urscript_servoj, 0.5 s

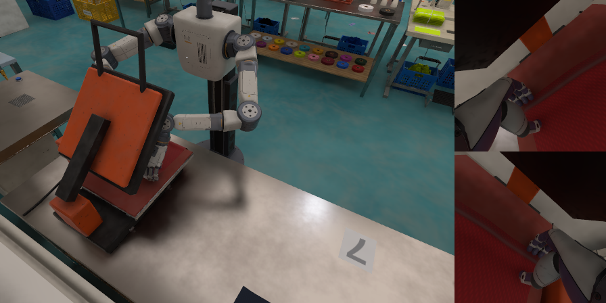R joints 71 34 -84 90 41 -66 64, 647 -126 885, 0 1 -100, 100 1 0, 43, tips 15 18 124, 21 76 125, 4 76 125, -13 76 122, -28 78 109. L joints 64 32 -73 90 37 -72 60, 645 121 885, 0 0 -100, -100 -1 0, 43, tips 15 -18 124, 21 -75 125, 3 -76 125, -12 -75 121, -28 -78 109. Torso joints 703. Base. Camera 1067 700 1712, -60 -33 -73, -50 87 2
servoj([1.2389, 0.5852, -1.4612, 1.5671, 0.7241, -1.1559, 1.1181]) # right
rq_move(142) # right
set_thumb([0.015, 0.018, 0.124]) # right
set_index([0.021, 0.076, 0.125]) # right
set_middle([0.004, 0.076, 0.125]) # right
set_ring([-0.013, 0.076, 0.122]) # right
set_little([-0.028, 0.078, 0.109]) # right
servoj([1.1114, 0.5519, -1.2798, 1.5728, 0.6371, -1.2493, 1.0503]) # left
rq_move(141) # left
set_thumb([0.015, -0.018, 0.124]) # left
set_index([0.021, -0.075, 0.125]) # left
set_middle([0.003, -0.076, 0.125]) # left
set_ring([-0.012, -0.075, 0.121]) # left
set_little([-0.028, -0.078, 0.109]) # left
set_torso([0.703])
set_base([0.000, 0.000, 0.0000])

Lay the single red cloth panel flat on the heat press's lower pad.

servoj([1.2252, 0.6300, -1.4567, 1.6722, 0.5495, -1.1379, 1.2136]) # right
rq_move(211) # right
set_thumb([0.016, 0.031, 0.124]) # right
set_index([0.021, 0.063, 0.125]) # right
set_middle([0.004, 0.065, 0.125]) # right
set_ring([-0.013, 0.063, 0.122]) # right
set_little([-0.028, 0.065, 0.109]) # right
servoj([1.0959, 0.5909, -1.2823, 1.6780, 0.4796, -1.2374, 1.1351]) # left
rq_move(207) # left
set_thumb([0.016, -0.037, 0.121]) # left
set_index([0.021, -0.062, 0.124]) # left
set_middle([0.004, -0.064, 0.124]) # left
set_ring([-0.012, -0.062, 0.121]) # left
set_little([-0.028, -0.064, 0.109]) # left
set_base([0.000, 0.000, -0.0001])
